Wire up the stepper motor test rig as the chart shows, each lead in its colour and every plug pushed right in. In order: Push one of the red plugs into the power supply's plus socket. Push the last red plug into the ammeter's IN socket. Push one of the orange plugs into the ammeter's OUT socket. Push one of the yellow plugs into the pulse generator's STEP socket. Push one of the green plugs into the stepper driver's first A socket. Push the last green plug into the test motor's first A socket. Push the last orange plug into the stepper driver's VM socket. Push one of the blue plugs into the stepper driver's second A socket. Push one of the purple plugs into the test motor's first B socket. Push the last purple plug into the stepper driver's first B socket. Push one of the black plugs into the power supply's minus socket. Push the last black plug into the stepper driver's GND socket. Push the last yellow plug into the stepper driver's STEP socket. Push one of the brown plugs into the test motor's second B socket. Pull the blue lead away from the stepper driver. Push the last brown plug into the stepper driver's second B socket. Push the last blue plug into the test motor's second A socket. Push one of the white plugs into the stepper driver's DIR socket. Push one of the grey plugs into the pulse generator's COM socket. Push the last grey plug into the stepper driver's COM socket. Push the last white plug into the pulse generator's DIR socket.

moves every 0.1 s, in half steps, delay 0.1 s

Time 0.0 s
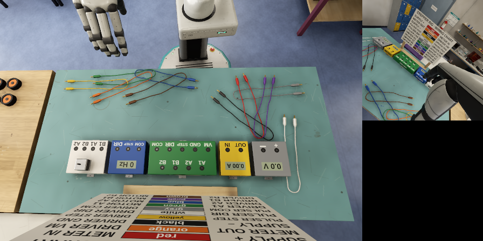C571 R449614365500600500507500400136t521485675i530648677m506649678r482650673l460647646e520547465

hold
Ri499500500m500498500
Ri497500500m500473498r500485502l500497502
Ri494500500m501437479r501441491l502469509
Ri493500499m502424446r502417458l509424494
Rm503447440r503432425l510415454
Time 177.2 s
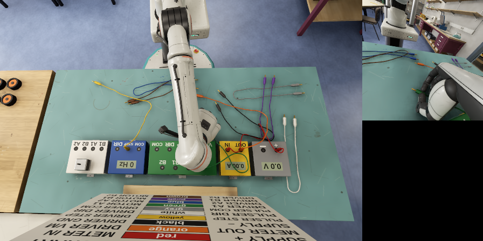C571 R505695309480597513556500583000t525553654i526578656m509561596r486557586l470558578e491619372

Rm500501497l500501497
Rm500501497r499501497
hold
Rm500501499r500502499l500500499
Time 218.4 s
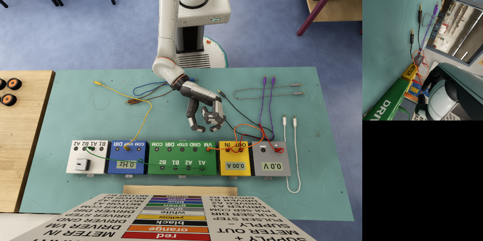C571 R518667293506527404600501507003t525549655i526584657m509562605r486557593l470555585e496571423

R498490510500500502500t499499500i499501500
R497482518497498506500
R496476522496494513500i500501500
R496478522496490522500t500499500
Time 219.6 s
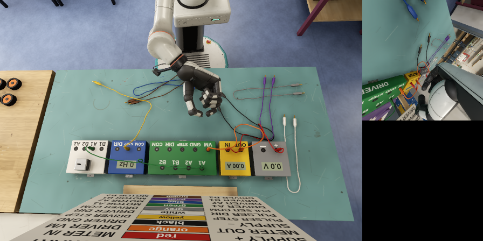C571 R515657306517522404582551526005t524548654i525585657m509562605r486557593l470555585e498559440

R494486521495486532500
R494488523495486530500
R492488521493486529500
R493488519493486531500
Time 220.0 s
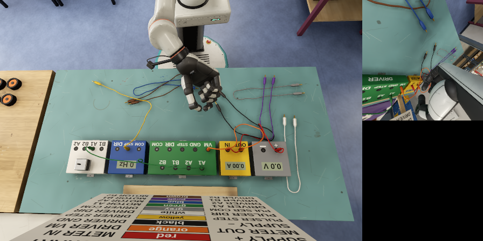C571 R514654310522521405564570530005t524548655i525585657m509562605r486557593l470555585e500556446

R495490519495486532500
R497490518495486530500
R497492518495486530500
R495492519493486529500
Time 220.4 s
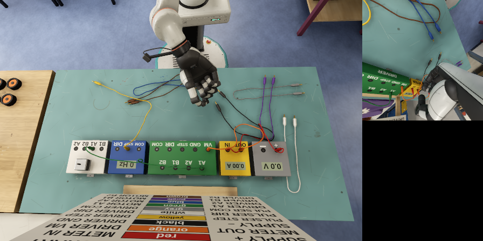C571 R513653314528522407542585533005t524548655i525585657m509562605r486557593l470555585e502553451

R493492519493484529500
R493492519495484532500
R493492519495486532500
R495492519493486529500
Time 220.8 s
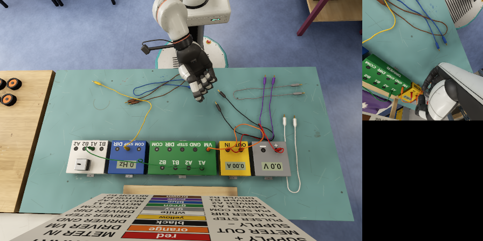C571 R512651318534525409517593532005t524548655i525585657m509562605r486557593l470555585e504551457

R493492519493484529500
R493494519495484528500
R495494519493484529500
R495496519493482529500
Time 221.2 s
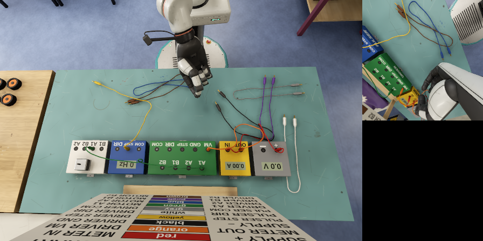C571 R511650323540528413491596527005t524548655i525585657m509562605r486557593l470555585e505550462

R495496517493482527500
R493494517493484529500
R493494519493484529500
R495496519495482528500
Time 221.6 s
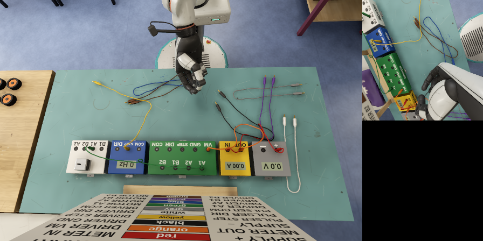C571 R510650327545533417466592518005t524548655i525585657m509562605r486557593l470555585e506549467

R495498517495482528500
R493500515493482527500
R495498517493482527500
R495498519493482527500
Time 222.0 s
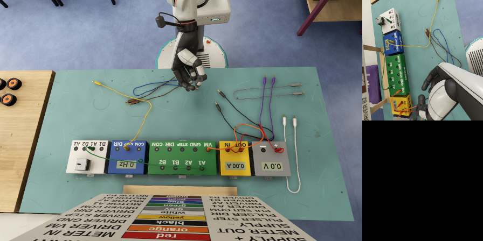C571 R509650331549539422446584508005t524548655i525585657m509562605r486557593l470555585e507548471

R495498517493480529500
R495500517493480527500
R495500517494480525500
R495504519494480525500
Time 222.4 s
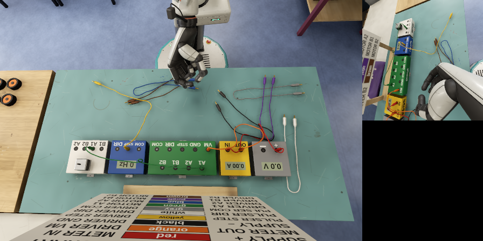C571 R508650335553546429429570493005t524548655i525585657m509562605r486557593l470555585e508547476

R495502517493480527500
R495502517493480527500
R495502517494480525500
R495502517496480526500
